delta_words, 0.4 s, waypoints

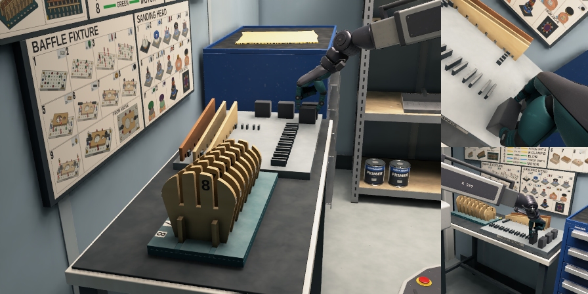R 269 436 1466, 0 100 0, -97 0 26, 25, tips 15 16 122, 15 80 123, 7 32 72, -8 28 66, -17 31 58. Base. Camera 518, -1 36 93, 100 4 0

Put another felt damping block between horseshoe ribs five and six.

R left 10 up 39 near 15 tipaway 0 close 14t501515497i501486499m500501498r499501497l501500499 B500500500
